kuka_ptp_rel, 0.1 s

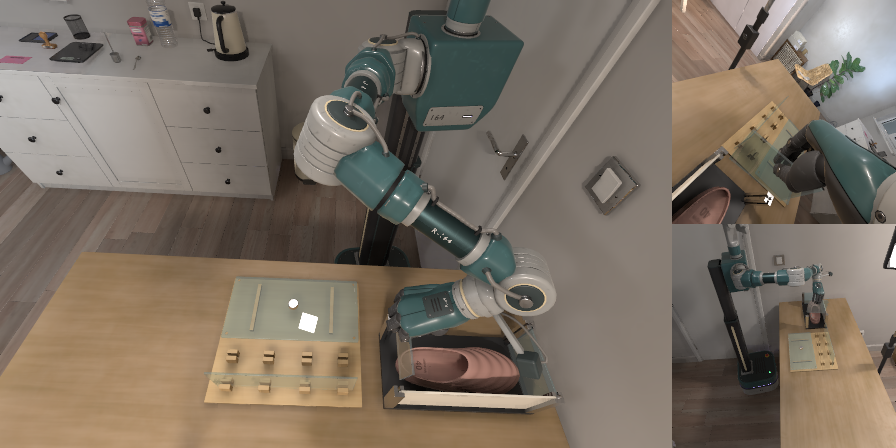R joints 98 28 -113 85 81 -109 141, 556 -193 249, -14 -5 -99, 0 -100 5, 0, tips 17 40 124, 22 53 126, 5 51 125, -12 50 121, -27 49 109. Torso joints 796. Base. Camera 739 -377 802, -62 13 -77, 14 99 5

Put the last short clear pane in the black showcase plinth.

PTP_REL {A1 -0.14, A2 -0.73, A3 -1.00, A4 -1.03, A5 0.36, A6 0.51, A7 -0.02}
SET_torso({t1 1.2})
